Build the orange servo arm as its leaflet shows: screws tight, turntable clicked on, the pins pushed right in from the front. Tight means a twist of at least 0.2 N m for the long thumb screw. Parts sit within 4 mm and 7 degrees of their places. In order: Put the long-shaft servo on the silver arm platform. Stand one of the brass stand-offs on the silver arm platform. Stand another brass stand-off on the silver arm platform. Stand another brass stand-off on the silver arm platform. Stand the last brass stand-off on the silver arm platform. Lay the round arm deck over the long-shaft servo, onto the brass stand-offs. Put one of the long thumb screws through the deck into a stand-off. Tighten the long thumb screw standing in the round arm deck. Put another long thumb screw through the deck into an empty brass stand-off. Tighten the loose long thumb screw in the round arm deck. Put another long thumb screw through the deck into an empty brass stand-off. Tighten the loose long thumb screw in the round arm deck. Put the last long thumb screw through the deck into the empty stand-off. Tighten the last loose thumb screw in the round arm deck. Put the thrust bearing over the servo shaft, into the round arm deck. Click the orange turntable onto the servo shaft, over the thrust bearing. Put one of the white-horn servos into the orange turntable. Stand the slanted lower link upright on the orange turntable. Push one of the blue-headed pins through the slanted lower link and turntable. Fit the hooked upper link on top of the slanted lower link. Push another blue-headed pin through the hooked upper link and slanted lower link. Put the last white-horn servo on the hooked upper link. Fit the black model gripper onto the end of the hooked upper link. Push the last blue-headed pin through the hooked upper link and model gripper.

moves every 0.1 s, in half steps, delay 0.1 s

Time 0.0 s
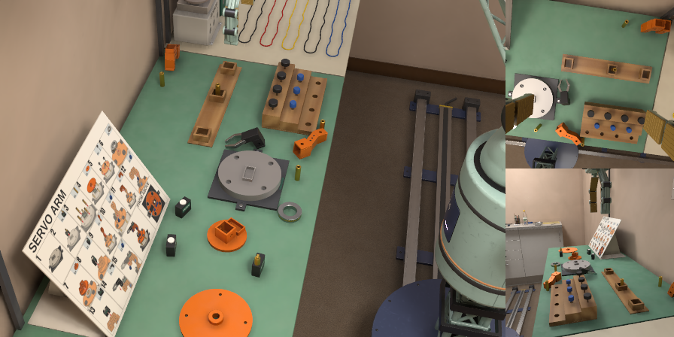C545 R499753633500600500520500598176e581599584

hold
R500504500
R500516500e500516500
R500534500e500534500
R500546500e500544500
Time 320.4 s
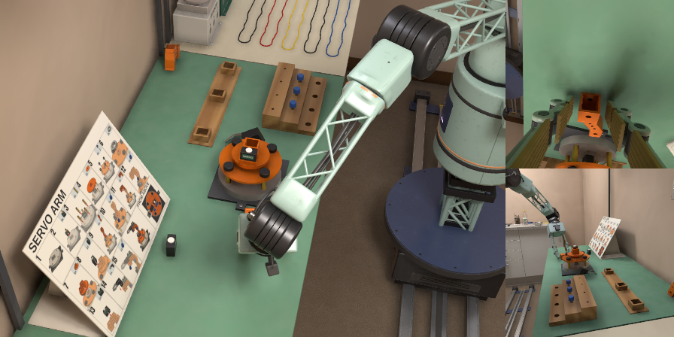C545 R515826518497580560400499496058e586705548

hold
hold
hold
hold
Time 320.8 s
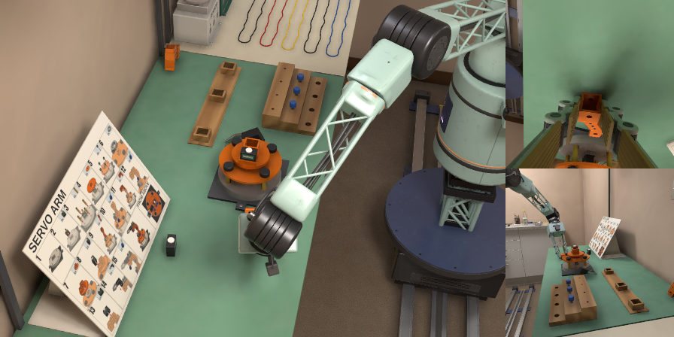C545 R515826518497580560400499496033e586705548

hold
R500492500
R500482500
R498462503498498499500
R496446509496496495500
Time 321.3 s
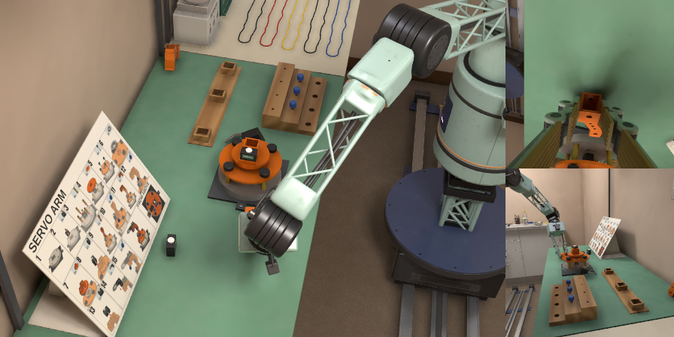C545 R515824519497580559400499496033e587702550

R499426521489492491500
R499414531484488485500
R498406537479484481500
R490406541476482478500
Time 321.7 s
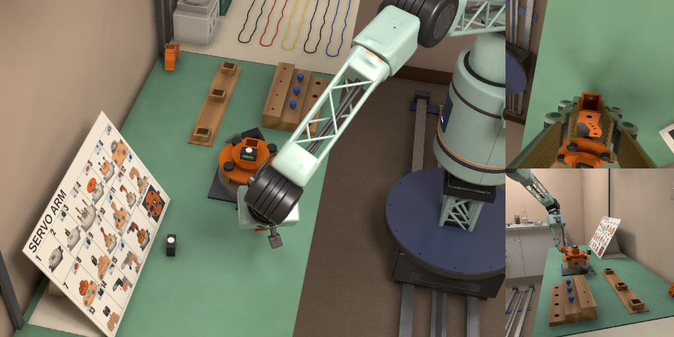C545 R515808524498586551401505487033e588680561

R489402543477482476500
R489402543477482476500
R492404545478482479500
R496410547478480479500
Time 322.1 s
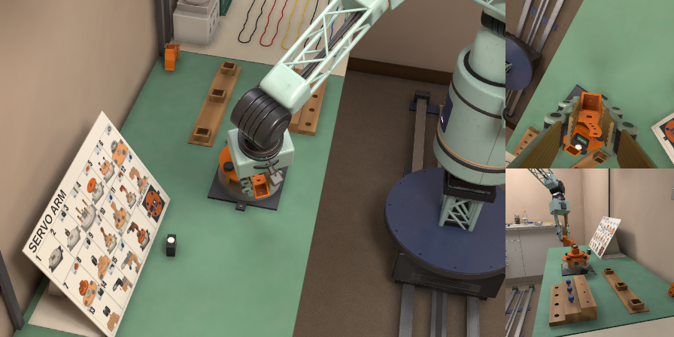C545 R513787533506594535406517470033e589660579

R500422545477480476500
R496436543477480476500
R493460541479480477500
R490480541479480477500
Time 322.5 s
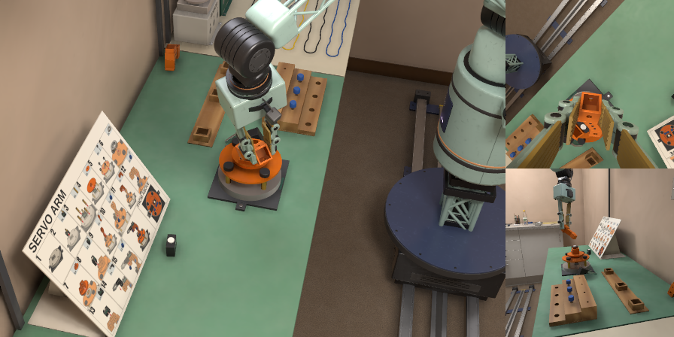C545 R513771543516597519416523452033e588650594

R489496543479480477500
R492500545476480478500
R495500544476482478500
R495498544476482478500
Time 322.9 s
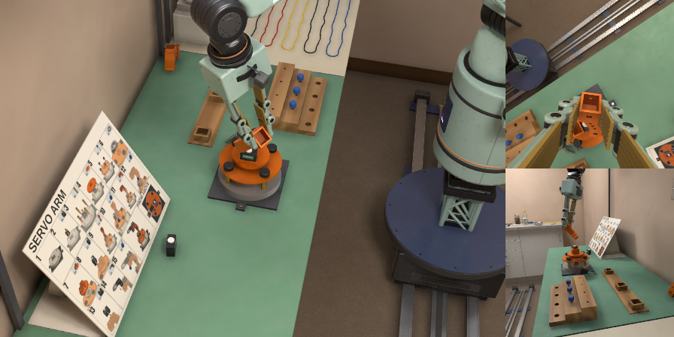C545 R511770552529595506429526435033e581650605

R495500544476480478500
R494502546478480479500
R492502545478480479500
R492500542476478478500
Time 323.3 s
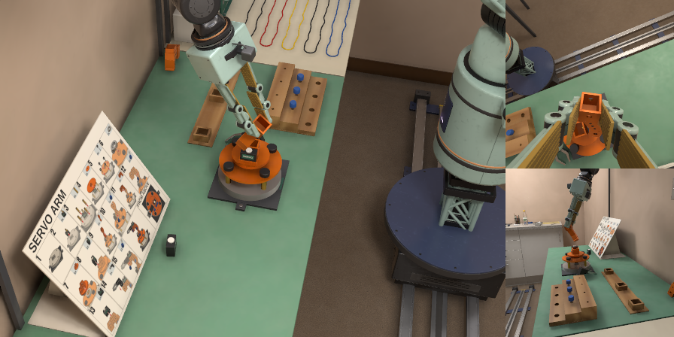C545 R510769562543590494443522421033e572654614

R493500543477478476500
R493500543477480476500
R492500545476480478500
R491502547476480478500
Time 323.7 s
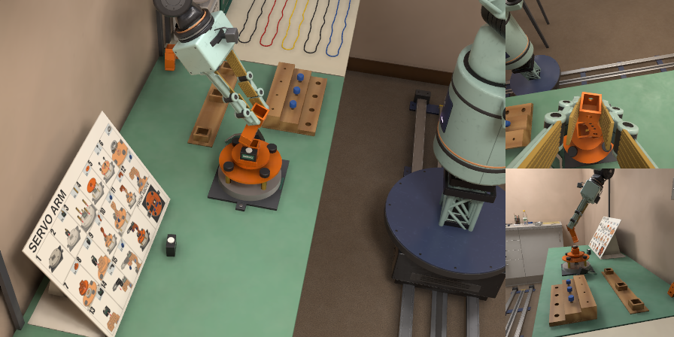C545 R509769571559580487460514409033e562663621

R492504545479480477500
R493508541481482478500
R497514531485486483500
R498522522489490488500
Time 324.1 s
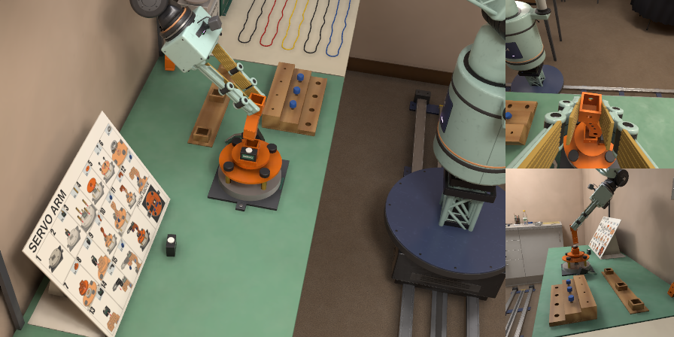C545 R507770581571568484475503403033e552674626

R500522512494492494500
R500518504
R500508500
R500502500500500500500
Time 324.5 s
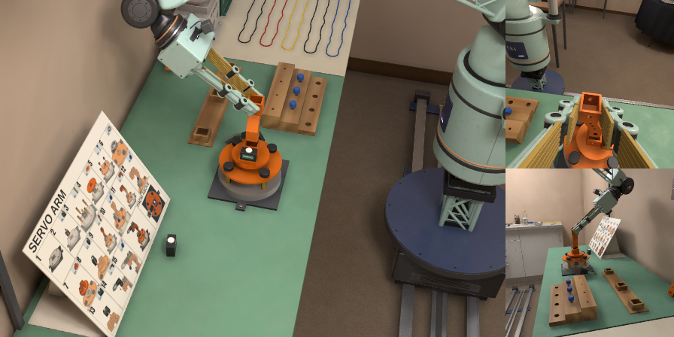C545 R507774583575564484479500402033e550678626

hold
hold
R500504500
R500510500499500502500
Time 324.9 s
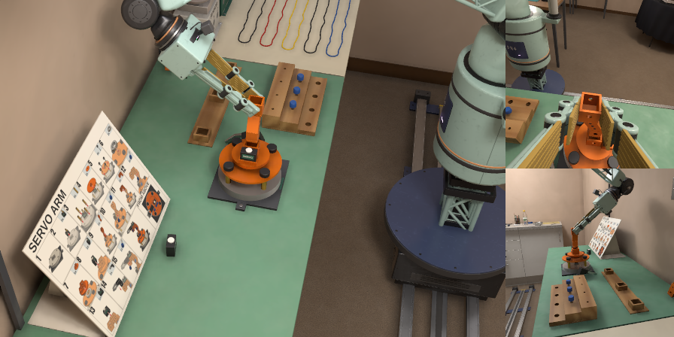C545 R507775583575564484479500402033e550679626

R500514500
R500514500
R498518499
R500522500
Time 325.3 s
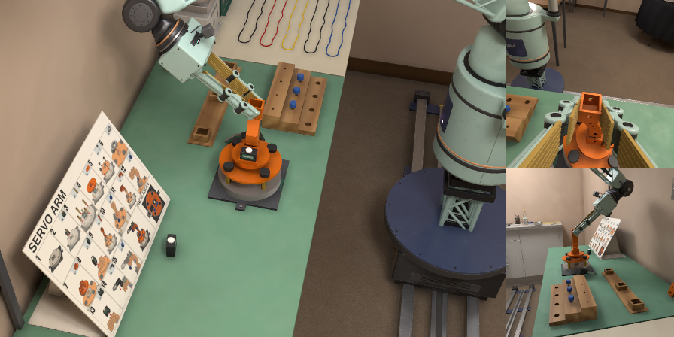C545 R507778582575565484479499402033e549680626

R500528500
R498530499
R498524499
R500516500
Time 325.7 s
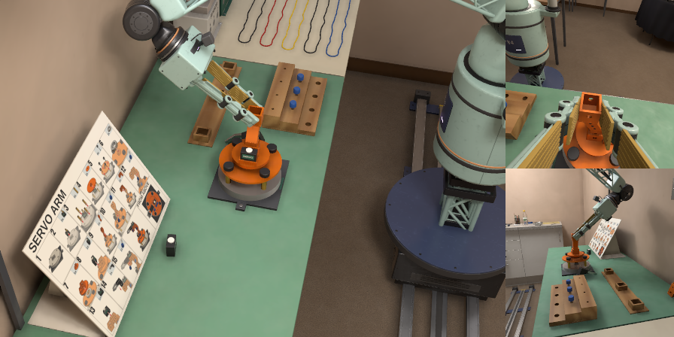C545 R507784582575565484479500402033e547683626

R500508500499500502500
hold
hold
R501506498502500501515
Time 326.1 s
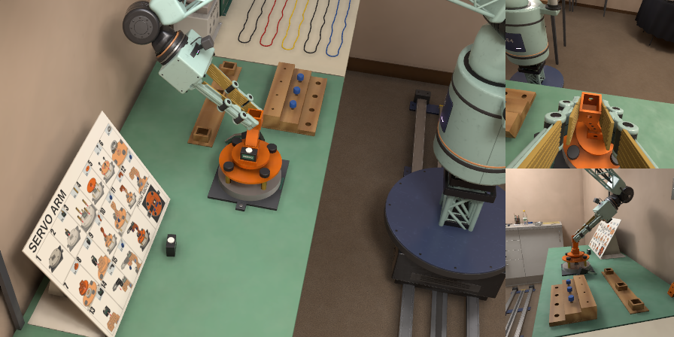C545 R507785583575564483479499402033e547683626

R501506498502500501512
hold
R500500500
R497498501
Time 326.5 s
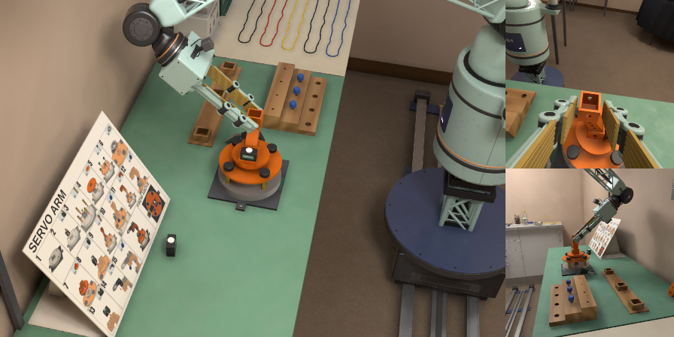C545 R507786582575565484479500402046e547683625

R489490502
R481480507
R473470509
R475462510
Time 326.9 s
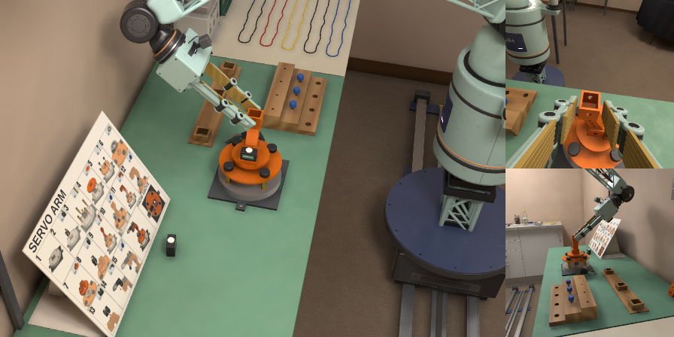C545 R504783583574565484479500402046e546684627

R497452519
R523444527
R543442530
R548446529
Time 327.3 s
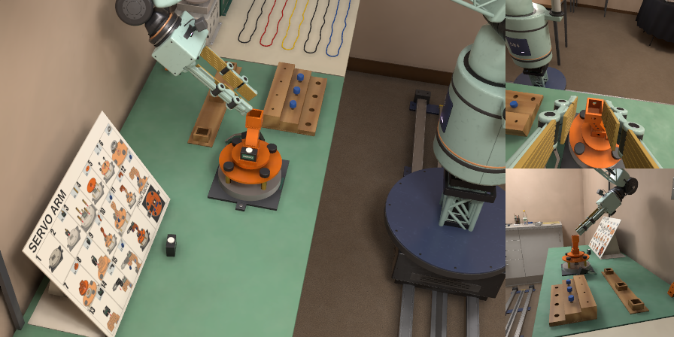C545 R505772588574565484479499402046e551675630

R541456524
R526468519500500500494
R515486514502500501500
R512502515504500505500
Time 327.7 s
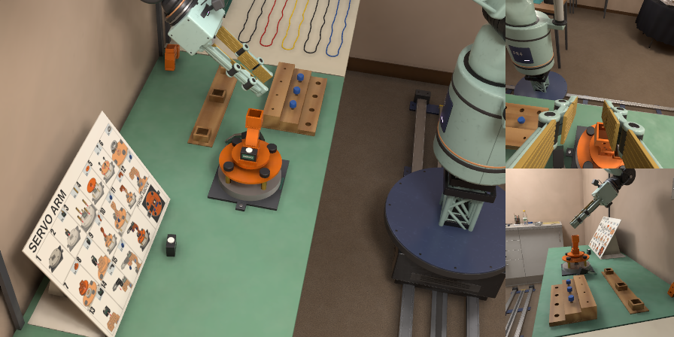C545 R513764593574565483478499402045e557664634

R515520521506504513500
R520532532509506520500
R526540541512508526500
R528550542513508532500
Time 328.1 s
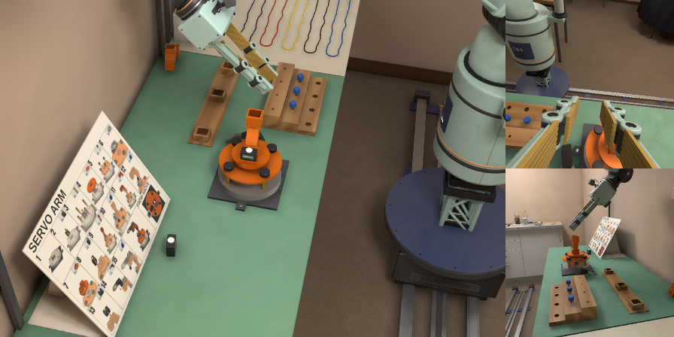C545 R516769598566573483474501403040e565653637

R530546546513508535500
R527544546515510536500
R527546546515510536500
R527548546516508534500
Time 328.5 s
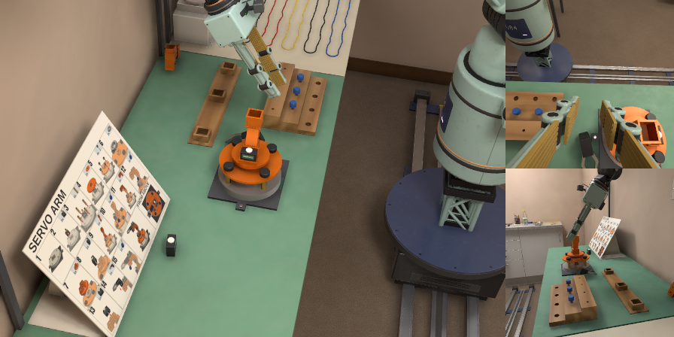C545 R523780608547587486466503406040e579638641

R529548547516508534500
R530548546516508534500
R532546547518508535500
R529546547518510535500
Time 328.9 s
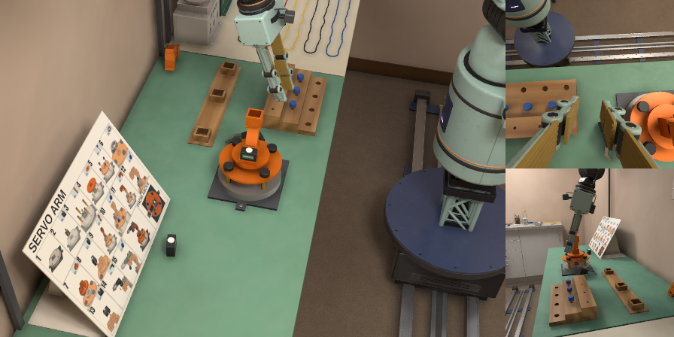C545 R530792618525596492459504409040e592627643

R532546547516510534500
R533548548517508532500
R531546544515508531500
R528540537515508529500
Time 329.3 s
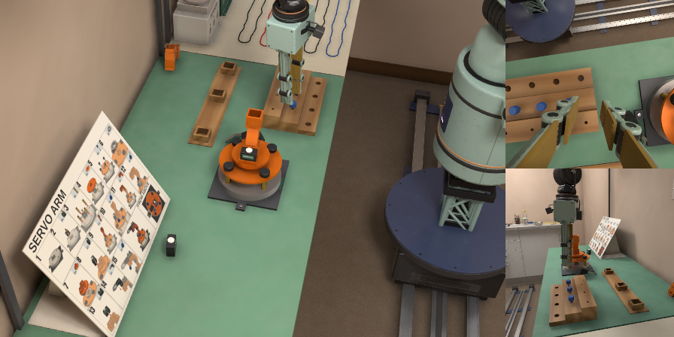C545 R537803629502600502452503413040e602621644

R523530531512506522500
R516524522508504517500
R511516516505502510500
R507508507504502505500
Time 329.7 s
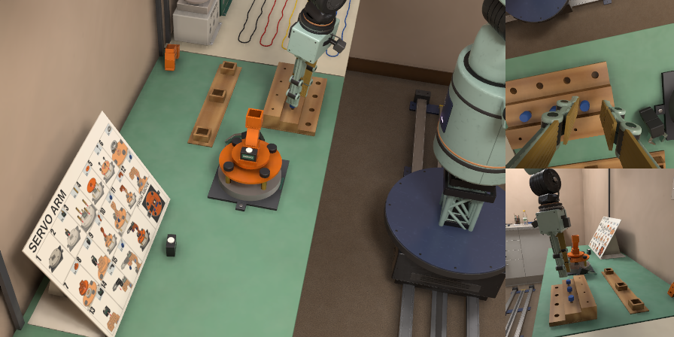C545 R542809635487599508448500415040e604620642

R502502504
hold
hold
R500502500500500500500
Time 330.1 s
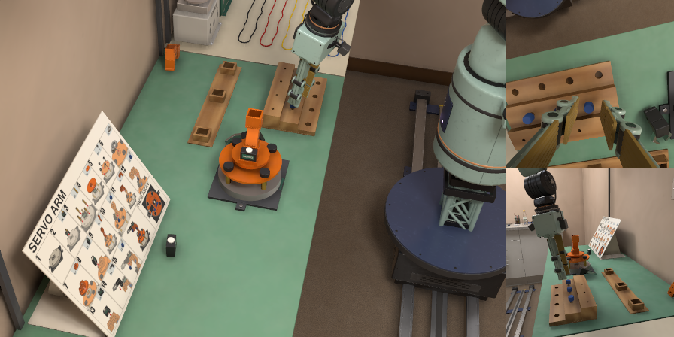C545 R542810636485598509447500415040e604620642

hold
R500500500
hold
hold
R496506502
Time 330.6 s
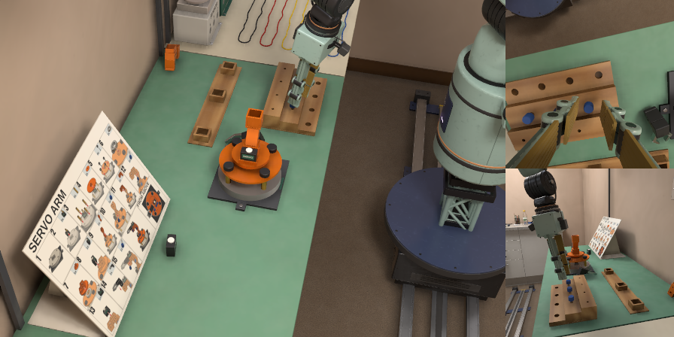C545 R542810635485598509447500415040e604620642

R492514505
R492524505
R493526503
R496520502
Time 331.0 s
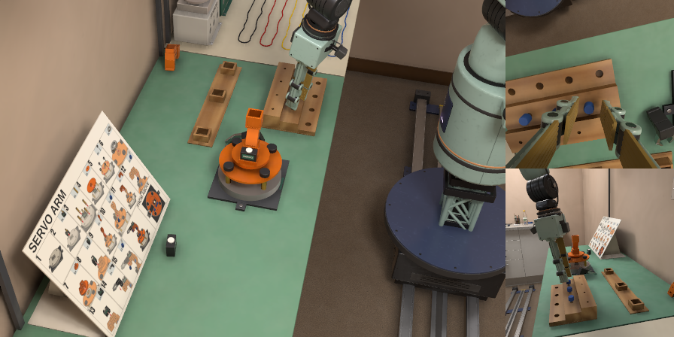C545 R540814636485599509447500415040e599623641

R499512502
hold
hold
hold
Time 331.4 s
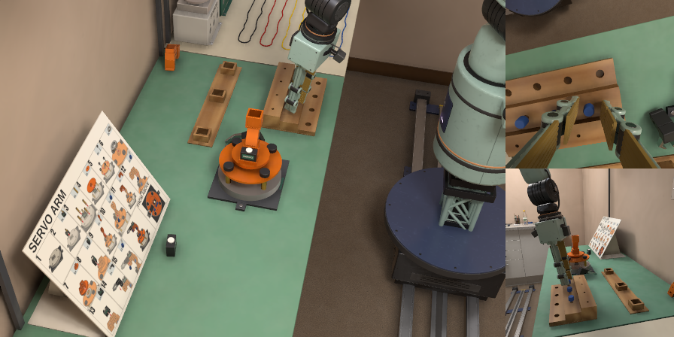C545 R540816637485599509447500415040e598624641

R500500500500500500473
hold
hold
hold
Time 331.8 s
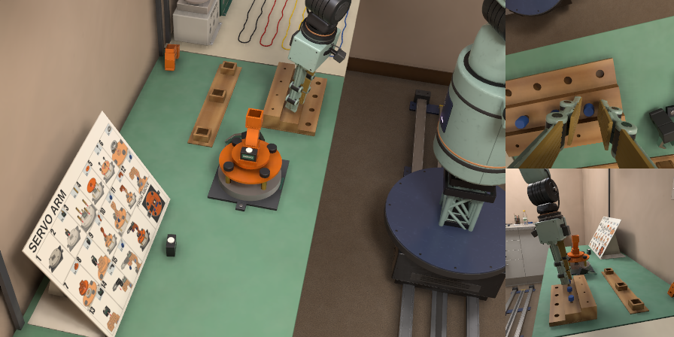C545 R540816637485599509447500415019e598624641

hold
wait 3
R499492502
R499482502
R499464502
